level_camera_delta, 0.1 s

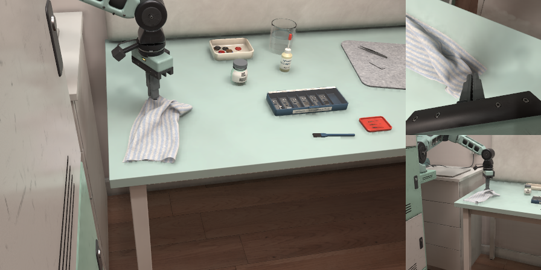R -108 611 925, 0 100 0, -67 0 74, 2. Camera 1407, 2 63 78, 100 -3 0

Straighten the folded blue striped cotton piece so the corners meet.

R496504504500500500503
